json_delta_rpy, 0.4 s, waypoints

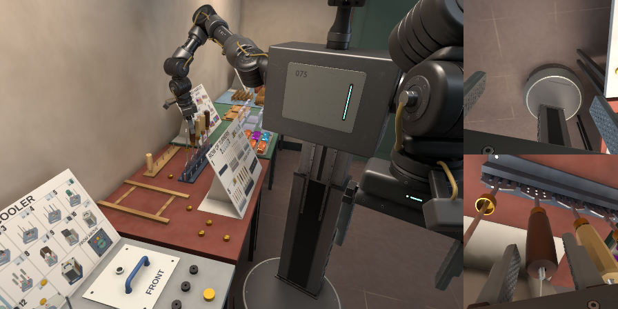R 18 -593 235, -15 13 -98, -66 -75 0, 46. L 581 251 465, 0 0 -100, 0 -100 0, 110. Camera 917 219 747, -74 -48 -47, -56 83 3

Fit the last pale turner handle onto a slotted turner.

{"right": {"position": {"x": 10.2, "y": -10.0, "z": 38.8}, "rotation": {"roll": -0.5, "pitch": -0.6, "yaw": -0.5}}, "left": {"position": {"x": -0.1, "y": 0.4, "z": 0.0}}}
